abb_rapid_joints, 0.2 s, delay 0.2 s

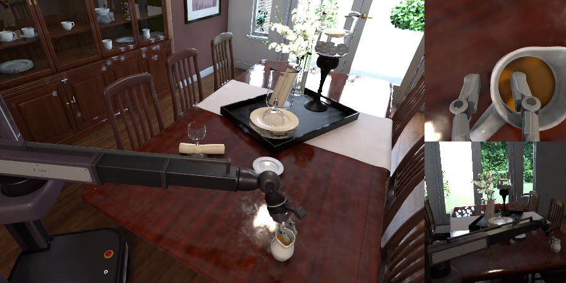R joints 18 202 202 -24 -64 -131, 954 -360 80, 31 -48 -82, -87 -49 -4, 29. Torso joints 500. Camera 609 -816 819, 15 80 -58, 98 -18 1
MoveAbsJ [17.6,202.1,202.1,-23.7,-63.8,-130.8], vmax, fine, tool0;
g_MoveTo 29.0;
Set_torso [500.3];

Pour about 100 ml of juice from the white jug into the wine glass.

g_MoveTo 0.0;
